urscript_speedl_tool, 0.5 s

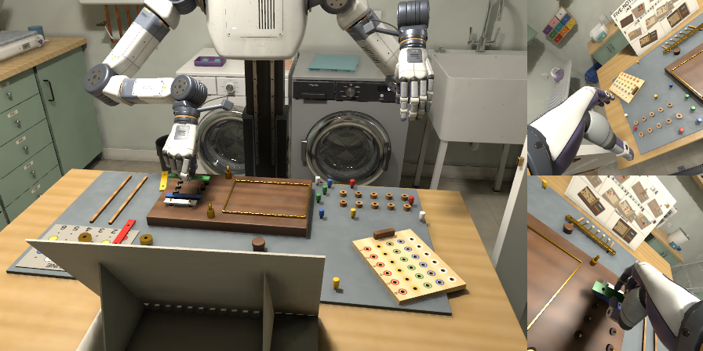R -195 544 981, 0 100 -1, -15 -1 -99, 6, tips 17 32 107, 18 61 108, 6 44 64, -10 42 57, -22 41 52. L 327 378 1019, 0 100 0, 12 0 99, 96, tips 15 12 123, 21 -106 124, 4 -106 125, -13 -107 122, -28 -104 102. Base. Camera 1490, -1 48 88, 100 2 0

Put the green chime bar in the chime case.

speedl(in_tool([-0.031, -0.033, 0.034, 0.01, -0.01, 0.10]), a=5) # right
rq_move(255) # right
set_thumb([0.000, 0.000, 0.000]) # right
set_index([0.000, 0.000, 0.000]) # right
set_middle([0.000, 0.000, 0.000]) # right
set_ring([0.000, 0.000, 0.000]) # right
set_little([0.000, 0.000, 0.000]) # right
speedl(in_tool([0.000, 0.000, 0.000, 0.00, 0.00, 0.00]), a=5) # left
rq_move(0) # left
set_thumb([0.000, 0.000, 0.000]) # left
set_index([0.000, 0.000, 0.000]) # left
set_middle([0.000, 0.000, 0.000]) # left
set_ring([0.000, 0.000, 0.000]) # left
set_little([0.000, 0.000, 0.000]) # left
set_base([0.000, 0.000, 0.000])
